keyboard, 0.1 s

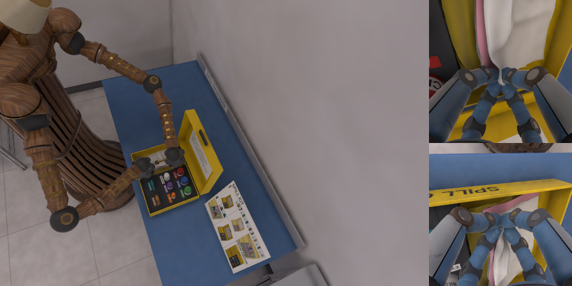R -272 1517 649, -14 94 32, 38 -25 89, 8, tips 0 -10 175, 11 2 175, 1 17 174, -10 0 175. L -78 1510 734, 1 93 37, -92 -14 36, 2, tips 0 13 180, 12 -3 180, -1 -9 179, -13 -1 180. Base. Camera 2392, 10 86 49, 99 -11 0

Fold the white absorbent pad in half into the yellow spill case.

R> d1 r1 z28 thumb 0 -6 1 index 8 0 2 middle 0 6 2 ring -8 0 2 L> a1 r1 s2 z34 thumb 0 8 1 index 10 0 2 middle 0 -10 2 ring -9 0 2
